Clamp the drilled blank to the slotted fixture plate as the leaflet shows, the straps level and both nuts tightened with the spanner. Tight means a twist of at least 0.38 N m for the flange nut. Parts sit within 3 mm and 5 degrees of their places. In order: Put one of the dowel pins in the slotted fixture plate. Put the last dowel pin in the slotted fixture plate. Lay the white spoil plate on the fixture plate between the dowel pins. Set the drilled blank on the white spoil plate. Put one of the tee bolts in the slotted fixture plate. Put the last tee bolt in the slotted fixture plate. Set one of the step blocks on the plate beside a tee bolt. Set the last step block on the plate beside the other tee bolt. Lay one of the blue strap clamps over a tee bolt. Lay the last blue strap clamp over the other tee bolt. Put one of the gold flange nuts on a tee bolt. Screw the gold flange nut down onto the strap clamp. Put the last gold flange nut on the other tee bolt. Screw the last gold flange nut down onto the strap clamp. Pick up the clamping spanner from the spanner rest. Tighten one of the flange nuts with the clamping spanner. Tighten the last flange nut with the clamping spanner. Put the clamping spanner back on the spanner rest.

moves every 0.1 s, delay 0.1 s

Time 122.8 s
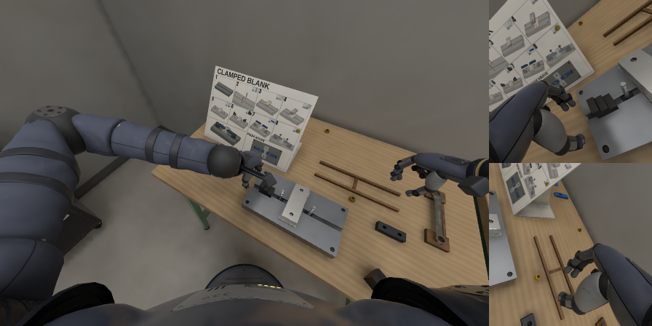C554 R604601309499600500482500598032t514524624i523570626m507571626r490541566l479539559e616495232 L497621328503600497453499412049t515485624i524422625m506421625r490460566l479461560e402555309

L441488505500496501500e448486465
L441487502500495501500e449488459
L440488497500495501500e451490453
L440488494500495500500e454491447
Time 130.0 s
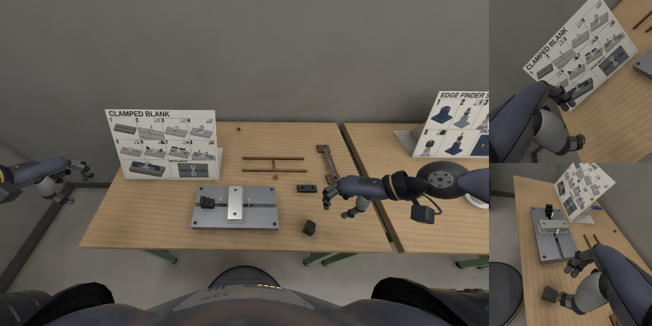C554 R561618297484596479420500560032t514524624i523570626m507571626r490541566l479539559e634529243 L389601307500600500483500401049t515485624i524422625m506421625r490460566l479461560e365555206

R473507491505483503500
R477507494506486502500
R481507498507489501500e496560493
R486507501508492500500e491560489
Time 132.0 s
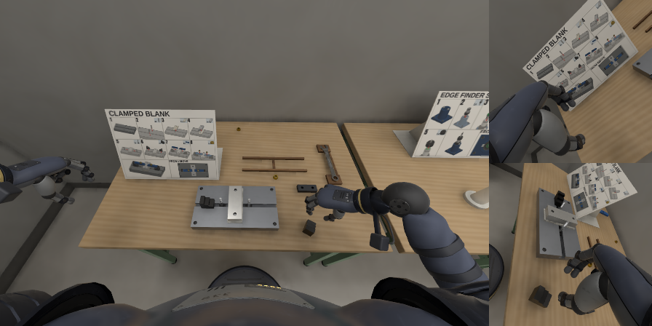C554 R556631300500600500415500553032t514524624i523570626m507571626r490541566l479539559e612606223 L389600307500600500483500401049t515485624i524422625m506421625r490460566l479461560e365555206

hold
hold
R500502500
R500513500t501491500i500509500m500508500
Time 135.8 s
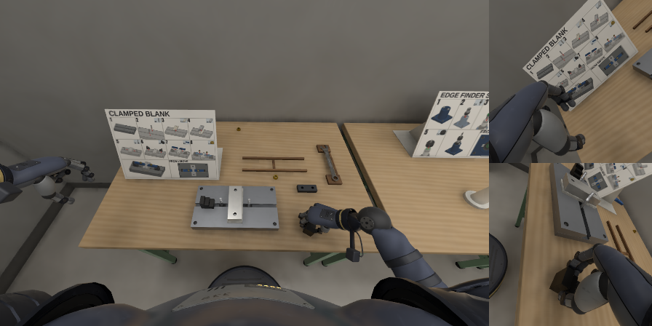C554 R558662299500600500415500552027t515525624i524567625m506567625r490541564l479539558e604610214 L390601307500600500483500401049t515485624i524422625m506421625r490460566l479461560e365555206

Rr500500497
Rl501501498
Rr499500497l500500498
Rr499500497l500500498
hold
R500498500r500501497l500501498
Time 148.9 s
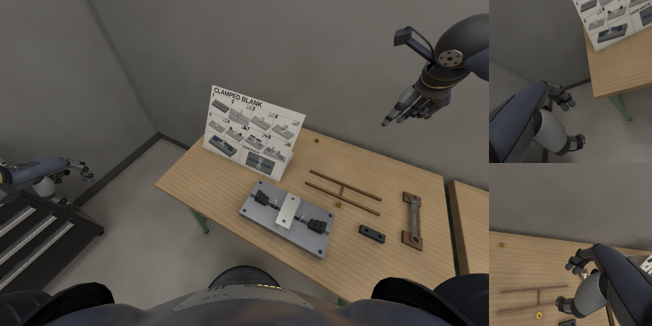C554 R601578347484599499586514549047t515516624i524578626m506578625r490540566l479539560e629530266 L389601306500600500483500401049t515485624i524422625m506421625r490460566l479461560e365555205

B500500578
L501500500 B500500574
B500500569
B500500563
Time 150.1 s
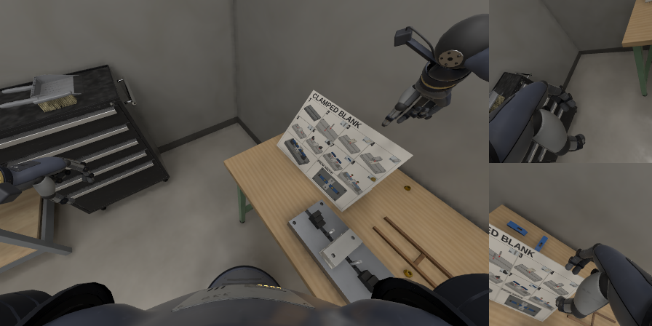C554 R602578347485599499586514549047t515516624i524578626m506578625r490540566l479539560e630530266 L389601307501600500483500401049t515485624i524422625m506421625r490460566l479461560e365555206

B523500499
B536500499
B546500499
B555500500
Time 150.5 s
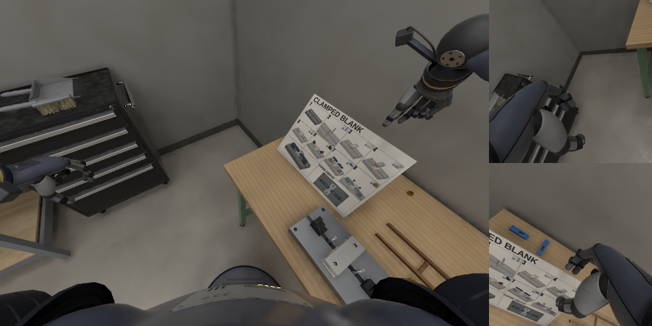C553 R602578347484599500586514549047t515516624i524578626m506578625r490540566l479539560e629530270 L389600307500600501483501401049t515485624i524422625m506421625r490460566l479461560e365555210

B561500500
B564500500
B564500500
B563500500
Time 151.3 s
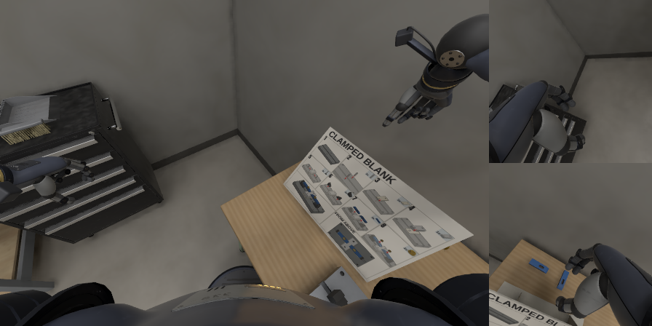C554 R602578347484599499586514549047t515516624i524578626m506578625r490540566l479539560e630530266 L389601307500600500483500401049t515485624i524422625m506421625r490460566l479461560e365555207

B521500500
hold
hold
hold
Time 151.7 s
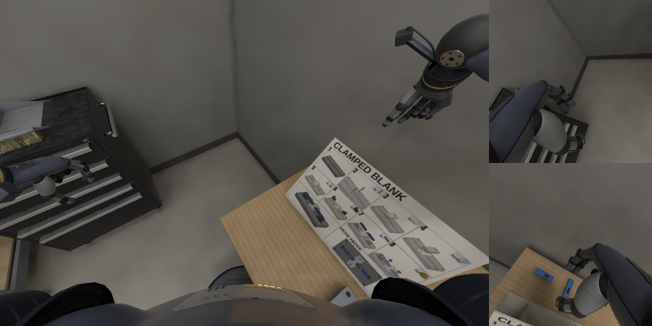C554 R602578347484599499586514549047t515516624i524578626m506578625r490540566l479539560e629530264 L389601307500600500483500401049t515485624i524422625m506421625r490460566l479461560e365555205

hold
hold
hold
R513510510
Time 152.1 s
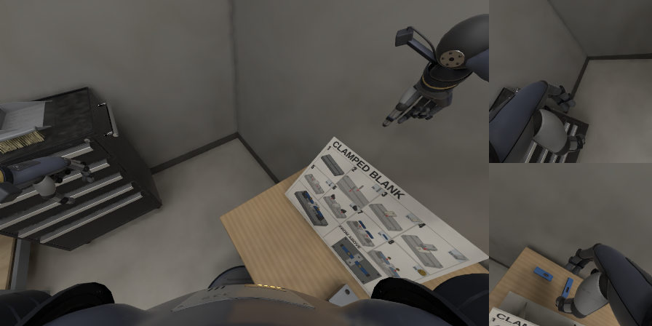C554 R602578347484599499586514549047t515516624i524578626m506578625r490540566l479539560e630530266 L389601307500600500483500401049t515485624i524422625m506421625r490460566l479461560e365555206

R525518516500500499500
R531525520
R531530521500499498500e499512509
R526536518
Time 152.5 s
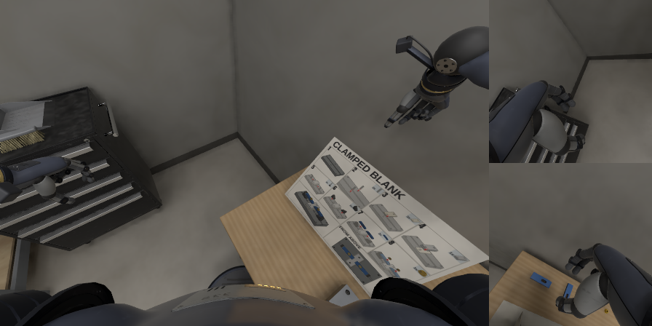C554 R612586354485599498586513549047t515516624i524578626m506578625r490540566l479539560e629533269 L389601307500600500483500401049t515485624i524422625m506421625r490460566l479461560e365555206

R518540513500500499500
R511542508
R506543503
R502544500
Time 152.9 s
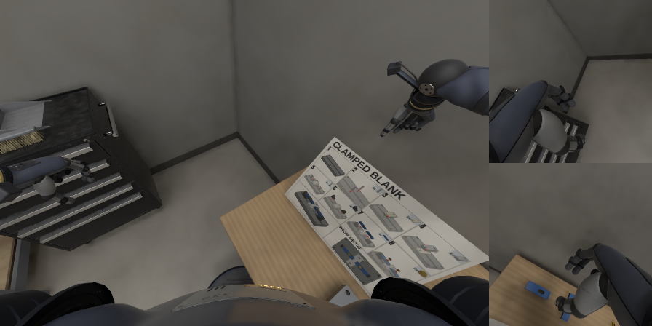C554 R619601359487599498586513549047t515516624i524578626m506578625r490540566l479539560e629537271 L389601307500600500483500401049t515485624i524422625m506421625r490460566l479461560e365555206

R500544500
R500545500
R500545500
R500544500
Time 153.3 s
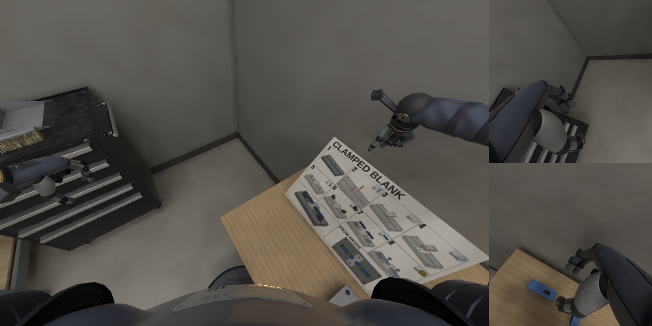C554 R619623359487599498586513549047t515516624i524578626m506578625r490540566l479539560e627544276 L389601307500600500483500401049t515485624i524422625m506421625r490460566l479461560e365555206

R499543500
R500544499e495521510 Le500500499
R500543499
R501538499
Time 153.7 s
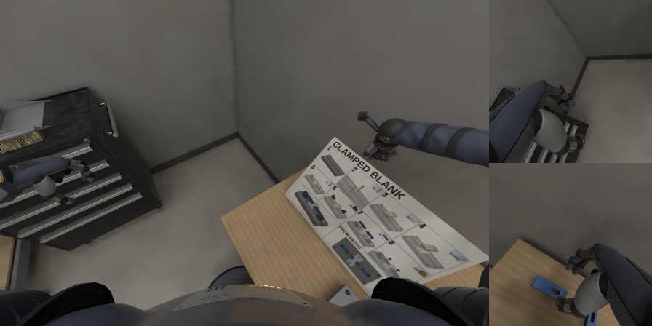C554 R619642359487599498586513549047t515516624i524578626m506578625r490540566l479539560e625552281 L389600307500600500483500401049t515485624i524422625m506421625r490460566l479461560e365555206

R500529500
R500516499
hold
hold
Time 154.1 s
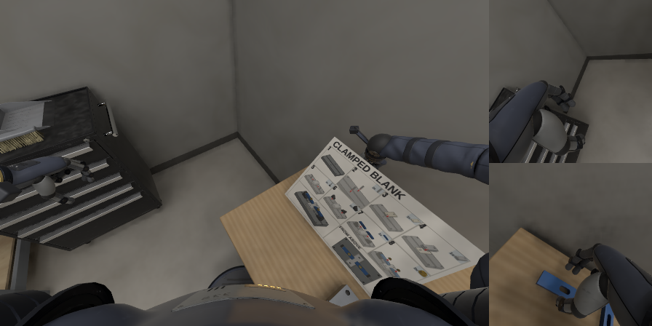C554 R619652359487599498586513549047t515516624i524578626m506578625r490540566l479539560e623556283 L389600307500600500483500401049t515485624i524422625m506421625r490460566l479461560e365555206

hold
R501510500498499496500
R501521501495499494500
R501523501496499495500
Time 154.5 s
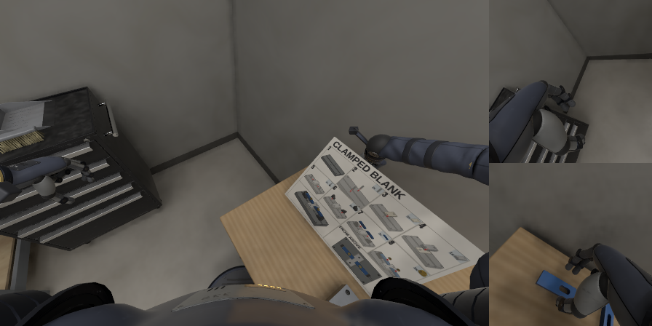C554 R619655359490599496586511550047t515516624i524578626m506578625r490540566l479539560e621558286 L389600307500600500483500401049t515485624i524422625m506421625r490460566l479461560e365555206

R501518501498499496500
R501515499499500498500
R499512499e494505506
R500507499e496503505
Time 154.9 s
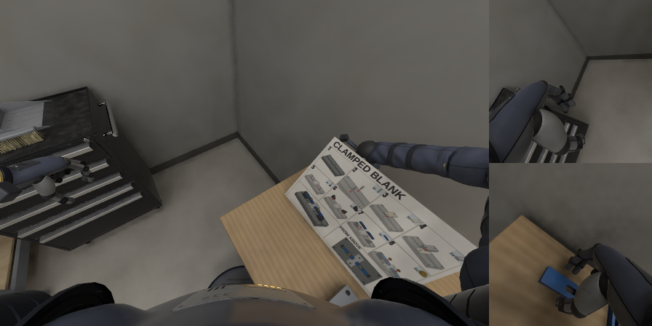C554 R620663358494600492586509550047t515516624i524578626m506578625r490540566l479539560e618562289 L389600307500600500483500401049t515485624i524422625m506421625r490460566l479461560e365555206

Re498500503
R500501500i500501500
hold
Rt500504500i500496500m500496500
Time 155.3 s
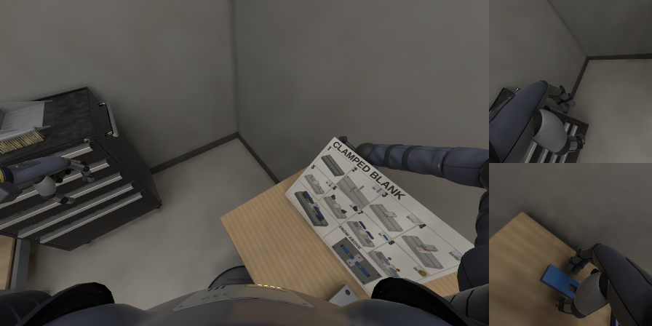C554 R620664358495600493586508550047t515516624i523578625m506578625r490540566l479539560e617562290 L390601307500600500483500401049t515485624i524422625m506421625r490460566l479461560e365555206

Rt500505500i501495500
Rm500496500
Rt499504500i500495500m500496500
Rt499504500i500495500m500496500
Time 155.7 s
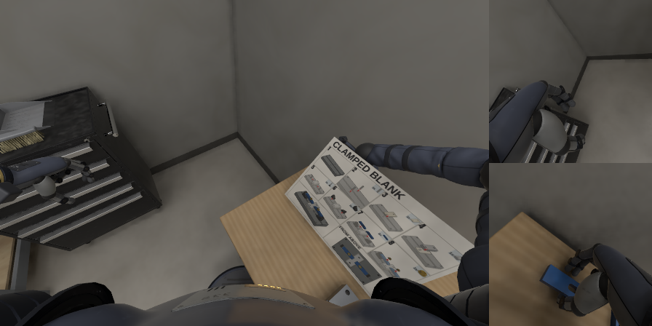C554 R620664358495600493586508550039t516520624i524574625m506574625r490540566l479539560e617562290 L389601307500600500483500401049t515485624i524422625m506421625r490460566l479461560e365555206

Rt500504500i500495500m500496500
Rt500504500i500494500m500496500
Rt500499500i500494500m500496500
Rt500499500i500494500m500496500
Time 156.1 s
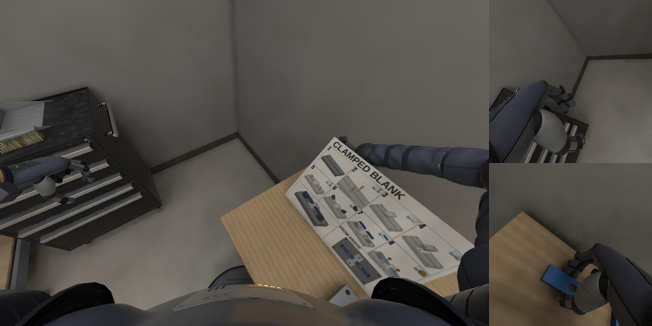C554 R620664358494600493586509550029t515523625i524566626m506568625r490540566l479539560e617562290 L389601307500600500483500401049t515485624i524422625m506421625r490460566l479461560e365555206

Ri500497500m500496501
Ri500500499m500496501
Rm500495500
Rt500506499i499496499m500498499
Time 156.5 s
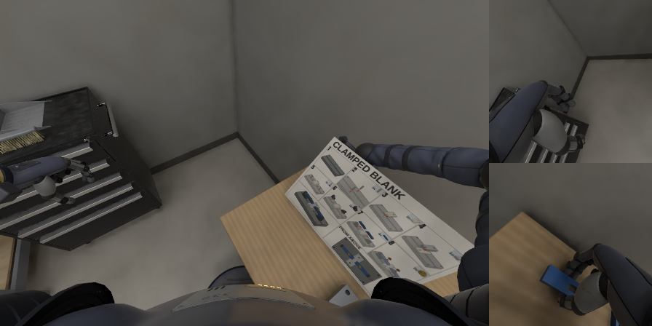C554 R620664358494600493586509550029t515521625i524565625m506565626r490540566l479539560e617562290 L389601307500600500483500401049t515485624i524422625m506421625r490460566l479461560e365555206

Rt501516497i499491499m500494497r500500498l500501498
Rt502525493i498487497m500490495r500500497l501500497
Rt502527492i498486496m500488495l501501497
Rt502527491i498486495m500487494r500500497l501501497
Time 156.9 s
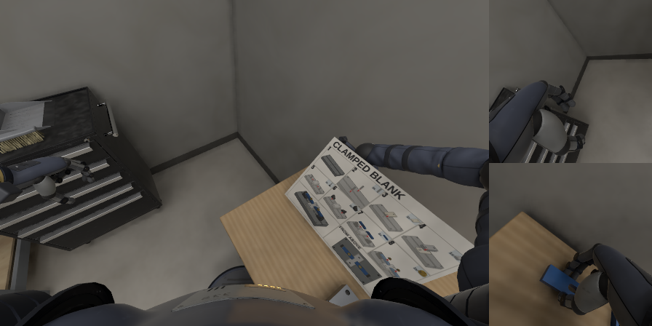C554 R620664358494600493586509550025t515524624i524563626m506564625r490540563l479539557e617562290 L389601307500600500483500401049t515485624i524422625m506421625r490460566l479461560e365555206

R500499500t502527492i498485495m499487495r500500497
R500494500l500500498
R500488501r500500497l500500498
R500484501
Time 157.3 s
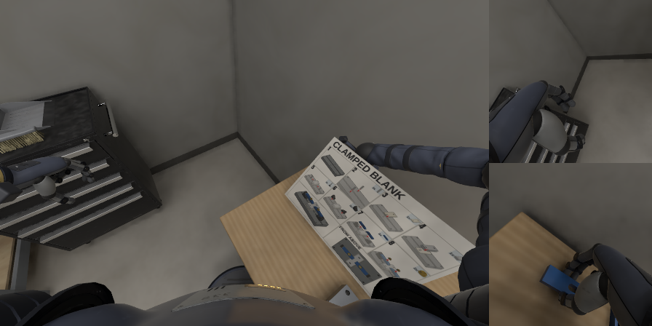C554 R620663358494600492586509550024t514524624i524563625m506563626r490540561l479540555e617561289 L389601307500600500483500401049t515485624i524422625m506421625r490460566l479461560e365555206

R500484499r500501497l500501498
R500489499
hold
Rt504527491r499501498l500501498
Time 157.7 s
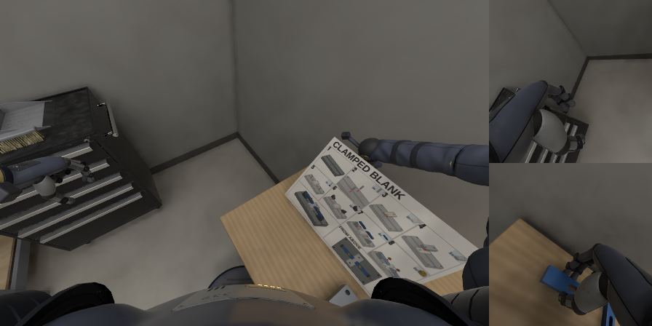C554 R620658358494600493586509550024t514524624i524563625m506563626r490541558l479541552e619559288 L389601307500600500483500401049t515485624i524422625m506421625r490460566l479461560e365555206

hold
R500496500
R500482500
R500466500
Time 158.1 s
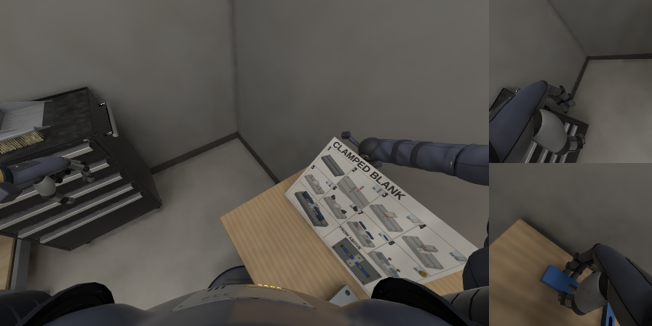C554 R620656358494600492586509550024t515524624i524563626m506564626r490542556l478542551e620557287 L389601307500600500483500401049t515485624i524422625m506421625r490460566l479461560e365555205

R500456500e511480487
R499454499e510478488
R499453499
R500453500
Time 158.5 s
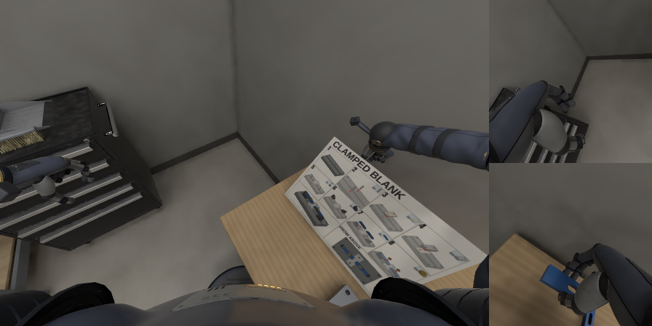C554 R620636358495600493586508550024t515524624i524563626m506564626r490542556l478542551e625549281 L389600307500600500483500401049t515485624i524422625m506421625r490460566l479461560e365555206

R500453500
R500453500
R500453500
R499453500e503486492
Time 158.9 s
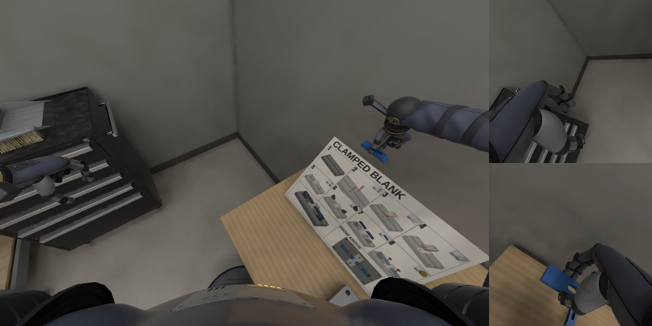C554 R620619358494600493586508550024t515524624i524563626m506564626r490542556l478542551e627545277 L389600307500600500483500401049t515485624i524422625m506421625r490460566l479461560e365555206

R499453500e502484493
R498453499
R494455497
R488456494t502526492i497484494m500488495r500501500
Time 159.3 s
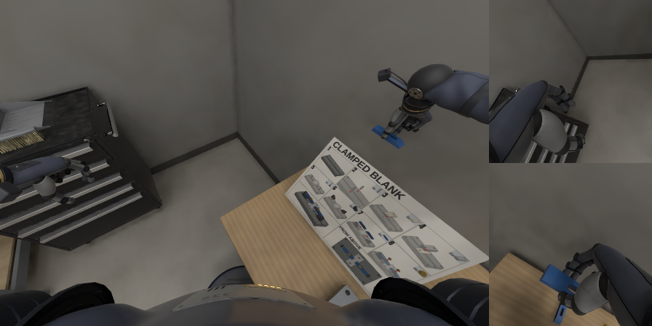C554 R619597358494600493586508550024t515524624i524563626m506564626r490542556l478542551e628538273 L389601307500600500483500401049t515485624i524422625m506421625r490460566l479461560e365555206

R480461489
R473467484
R467475481
R465480481e497488501
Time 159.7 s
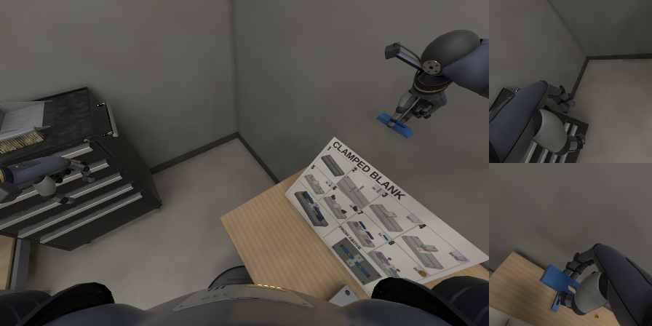C554 R608583352495600493586508550024t515524624i524563626m506564626r490543556l478542551e628535271 L389601307500600500483500401049t515485624i524422625m506421625r490460566l479461560e365555206

R469485484
R476489487
R487494493
R496498498
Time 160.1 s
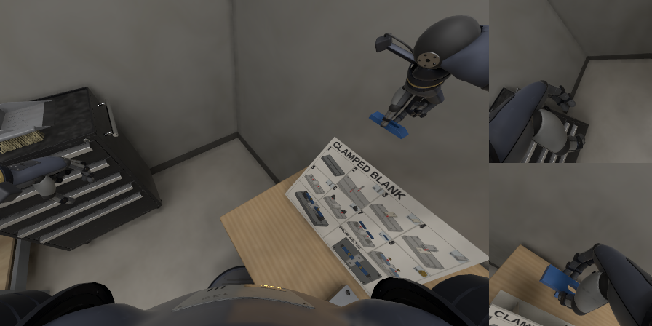C554 R598578346495600493586508550024t515524624i524563625m506564626r490543556l478542551e627532272 L390601307500600500483500401049t515485624i524422625m506421625r490460566l479461560e365555206

hold
hold
B499500500
B490500500
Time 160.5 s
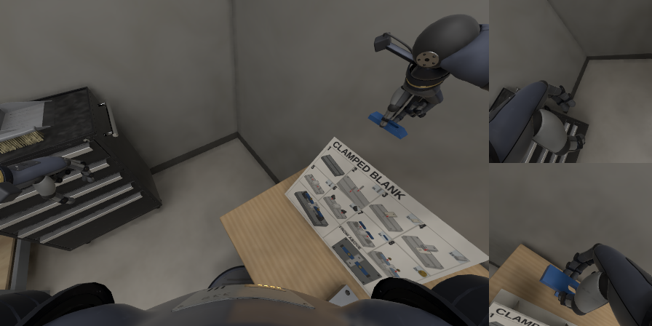C554 R598578346494600493586509550024t515524624i524563625m506564626r490543556l478542551e627532272 L389601307500600500483500401049t515485624i524422625m506421625r490460566l479461560e365555206

B475500500
B461500500
B455500500
B458500500
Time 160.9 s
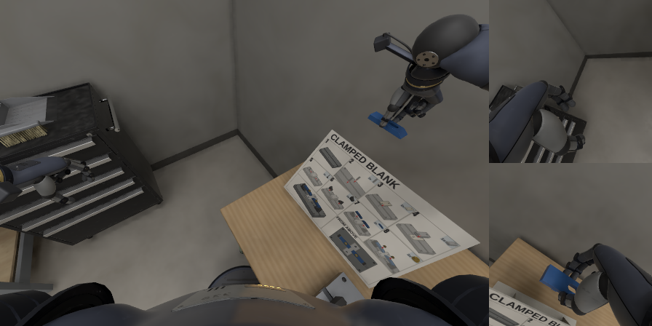C554 R598579346494600492586509550024t515524624i524563625m506564626r490543556l478542551e627532273 L389601306500600500483500401049t515485624i524422625m506421625r490460566l479461560e365555207

B469500500
B486500500
B497500496
B501500488
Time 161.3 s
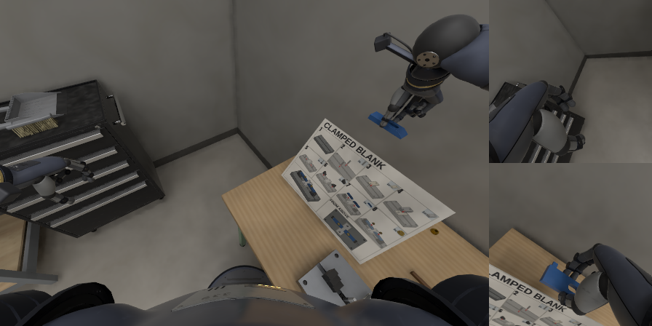C554 R598578346494600493586508550024t515524624i524563625m506564626r490543556l478542551e627532273 L389600307500600501483501401049t515485624i524422625m506421625r490460566l479461560e365555206

B501500478
R502497494 B501500469
B500500462
L501499499 B499500454
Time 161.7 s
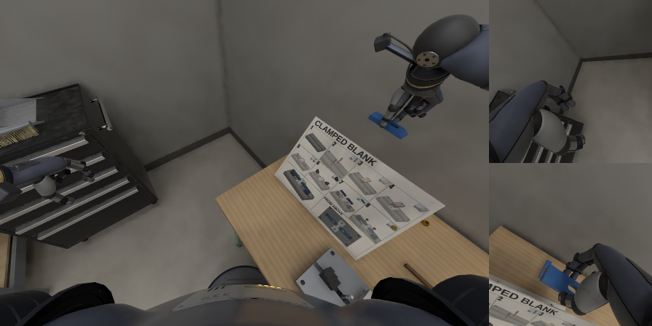C554 R598578346494600493586508550024t515524624i524563625m506564626r490543556l478542551e627532273 L389600307500600500483500401049t515485624i524422625m506421625r490460566l479461560e365555206

B500500447
R500500502 B500500440
B500500435
L501499499 B500500430
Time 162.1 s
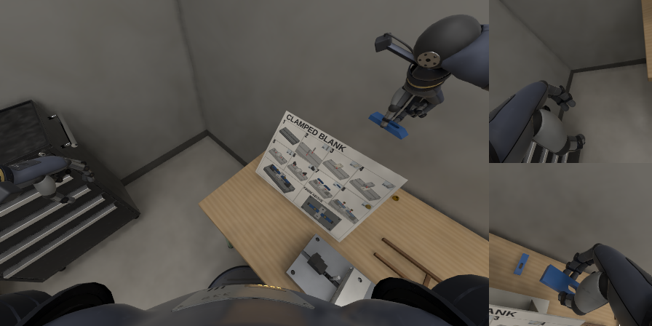C554 R598578346495600492586509550024t515524624i524563625m506564626r490543556l478542551e626532274 L390601307501600500483500401049t515485624i524422625m506421625r490460566l479461560e366555202

B500500425
B500500422
R500499500 B500500419
B500500418
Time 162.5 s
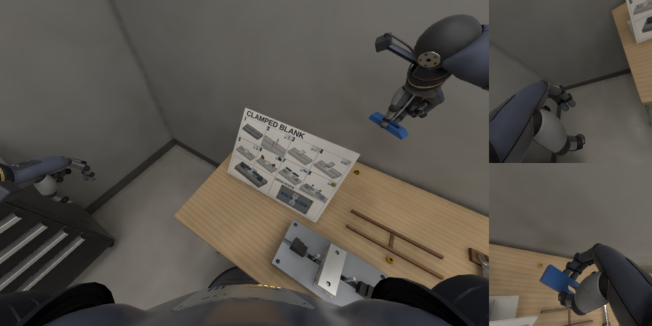C554 R598578346494600493586509550024t515524624i524563625m506564626r490543556l478542551e627532272 L390600307500600500483500401049t515485624i524422625m506421625r490460566l479461560e365555206

B500500416
B500500417
B500500418
Rt504526492m499489495 B500500420
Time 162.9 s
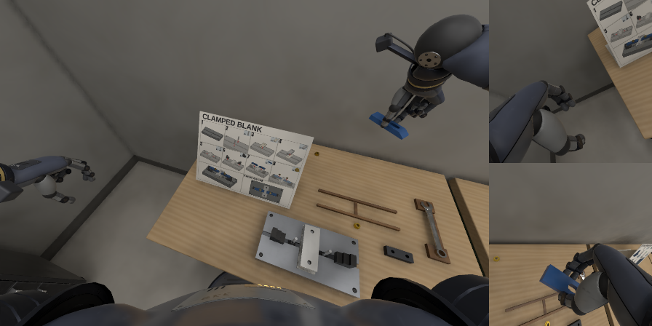C554 R598578346494600493586509550024t515524624i524563625m506564626r490543556l478542551e627532272 L390600307500600500483500401049t515485624i524422625m506421625r490460566l479461560e365555206

B500500423
B500500427
L500500499 B500500432
B500500437
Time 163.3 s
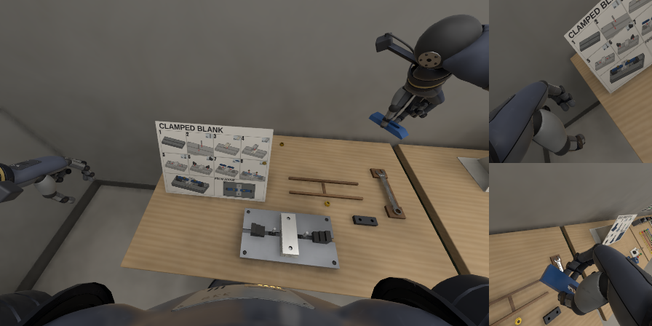C554 R598578346494600493586509550024t515524624i524563626m506563625r490543556l478542551e627532271 L390601307500600500483500401049t515485624i524422625m506421625r490460566l479461560e365555206

B500500444
R499498500 L499500499 B500500451
R498498500 B500500458
B500500466
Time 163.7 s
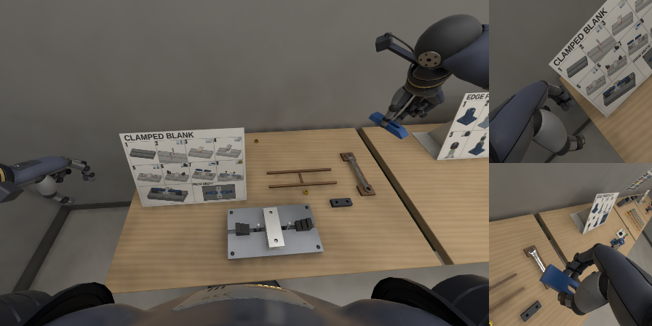C554 R598578346494600493586509550024t515524624i524563626m506563625r490543556l478542551e626532274 L390600307500600500483500401049t515485624i524422625m506421625r490460566l479461560e365555204

B500500475
R499499500 L499500499 B500500483
R498499501 L498500498 B500500492
hold
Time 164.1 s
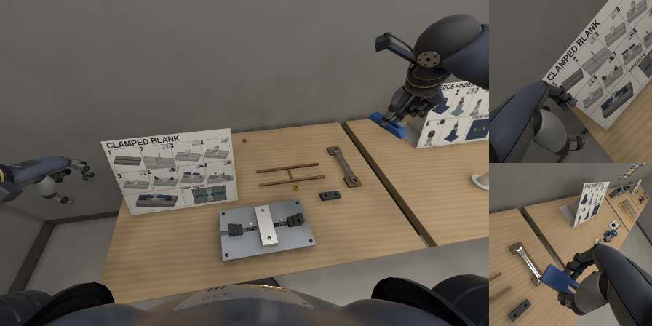C554 R598578346494600493586509550024t515524624i524563626m506563625r490543556l478542551e627532272 L390600307500600500483500401049t515485624i524422625m506421625r490460566l479461560e365555205

hold
Rt502526492i498483494m500490496 L500500500
hold
hold
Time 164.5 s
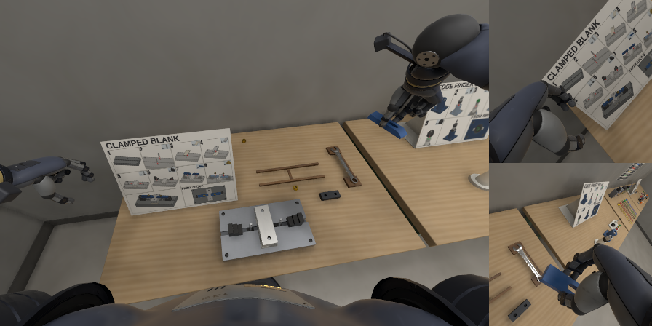C554 R598578346494600493586509550024t515524624i524563625m506564626r490543556l478542551e627532272 L389601307500600500483500401049t515485624i524422625m506421625r490460566l479461560e365555206

R485509492500495500500
R468519484500489500500
R456526478500485500500
R451528476500484500500
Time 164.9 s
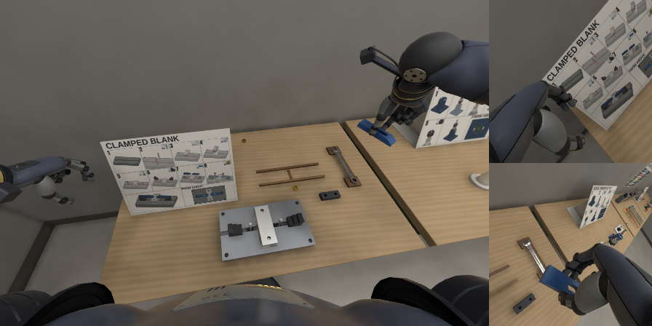C554 R589584342495600492581508559024t515524624i525563625m507564626r490543556l478542551e627533272 L389600307500600500483500401049t515485624i524422625m506421625r490460566l479461560e365555206

R450530475500483500500e494502513
R451530475500483501500e490500517
R450530475500483501500e487501523
R450531475500483501500e481502529
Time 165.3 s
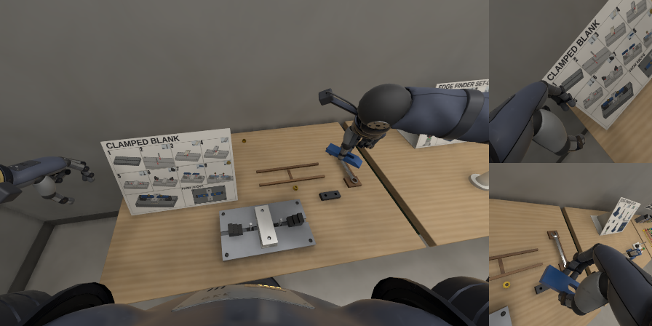C554 R565599330498600492561508579024t514524624i525563625m507564626r490543556l478542551e623534281 L389600307500600500483500401049t515485624i524422625m506421625r490460566l479461560e365555206

R450531475500482501500
R450530475500482500500t504526493m499489496
R450530475499483500500
R450530475499483501500
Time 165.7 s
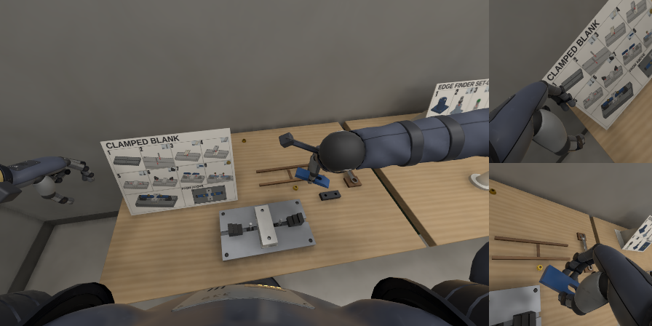C554 R543612320500600491538508592024t515524625i525563625m506564626r490543556l478542551e611538297 L390600307500600500483500401049t515485624i524422625m506421625r490460566l479461560e365555206

R450530475500483501500e454519539
R450530475500483501500e448521536
R450530475500483501500e446526532
R451530475500483500500t505527492e444529525
